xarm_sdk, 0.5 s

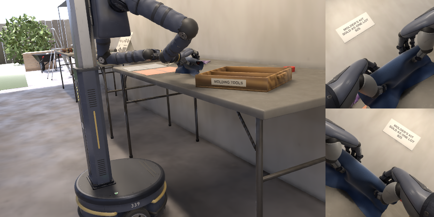R 493 -77 880, 71 19 -68, 66 16 73, 19, tips 16 33 124, 20 68 125, 4 65 125, -12 66 121, -28 64 109. L 498 48 879, 70 -22 -68, -65 19 -73, 29, tips 16 -25 124, 21 -71 125, 4 -69 125, -13 -67 121, -28 -66 109. Base. Camera -418 -1678 1086, 39 89 -25, 91 -42 -8
right.set_servo_cartesian([493.3, -76.5, 880.4, 132.9, -0.7, 104.0])
right.set_gripper_position(168)
right.move_thumb(15.8, 32.6, 123.7)
right.move_index(20.4, 67.8, 125.1)
right.move_middle(4.0, 65.2, 124.5)
right.move_ring(-12.2, 65.5, 121.1)
right.move_little(-27.6, 63.9, 109.1)
left.set_servo_cartesian([498.1, 48.4, 878.8, -132.8, -0.8, -107.1])
left.set_gripper_position(259)
left.move_thumb(15.8, -25.3, 124.2)
left.move_index(20.9, -70.7, 125.1)
left.move_middle(3.9, -68.5, 125.0)
left.move_ring(-12.7, -66.8, 120.8)
left.move_little(-27.9, -66.4, 109.4)
base.move(0.0, 0.0, 0.0)

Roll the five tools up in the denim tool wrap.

right.set_servo_cartesian([474.5, -76.0, 873.0, 132.7, -0.7, 104.0])
right.set_gripper_position(37)
right.move_thumb(16.5, 43.5, 119.7)
right.move_index(20.3, 60.3, 123.1)
right.move_middle(4.2, 63.2, 123.8)
right.move_ring(-12.2, 65.3, 121.1)
right.move_little(-27.6, 63.9, 109.2)
left.set_servo_cartesian([478.7, 49.2, 871.3, -132.9, -0.7, -107.1])
left.set_gripper_position(129)
left.move_thumb(15.8, -39.5, 121.0)
left.move_index(20.7, -62.3, 123.5)
left.move_middle(4.1, -65.6, 124.2)
left.move_ring(-12.7, -66.6, 120.8)
left.move_little(-27.9, -66.3, 109.4)
